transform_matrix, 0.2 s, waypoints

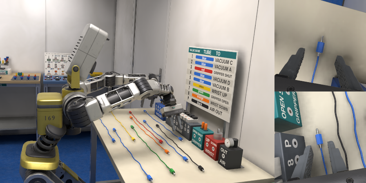R 573 -78 59, 16 -47 -87, -99 -1 -17, 29. L 582 421 56, -1 37 -93, 100 2 -1, 58. Base. Camera -87 -1348 521, 31 93 -19, 95 -31 6
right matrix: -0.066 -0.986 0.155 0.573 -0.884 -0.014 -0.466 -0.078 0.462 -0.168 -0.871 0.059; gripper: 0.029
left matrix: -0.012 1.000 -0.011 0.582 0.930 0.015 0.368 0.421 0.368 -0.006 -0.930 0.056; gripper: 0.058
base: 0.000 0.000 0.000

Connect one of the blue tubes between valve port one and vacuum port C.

right matrix: -0.068 -0.985 0.158 0.575 -0.885 -0.013 -0.466 -0.094 0.461 -0.172 -0.871 0.042
left matrix: -0.004 1.000 -0.008 0.579 0.930 0.006 0.368 0.434 0.368 -0.006 -0.930 0.037; gripper: 0.023
